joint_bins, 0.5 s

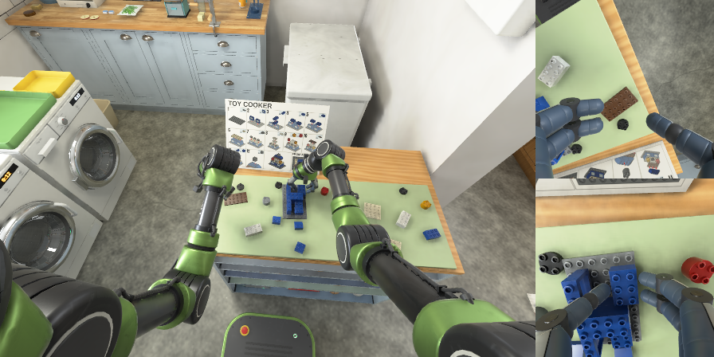R joints -7 31 54 39 -83 90, 643 -85 52, 1 -2 -100, 5 -100 2, 34, tips 0 -26 146, 12 25 147, -12 26 146. L joints -7 9 103 -36 -94 -120, 543 227 150, 0 0 -100, 49 87 0, 44, tips 0 31 129, 12 -30 130, -12 -30 131. Torso joints 784. Base. Camera 106 7 898, 56 5 -83, 9 -100 0

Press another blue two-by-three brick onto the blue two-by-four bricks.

125 128 142 129 117 139 169 128 107 128 128 148 128 128 149 128 128 128 128 128 128 128 89 128 128 128 128 128 128 128 128 128 128 128 128 128
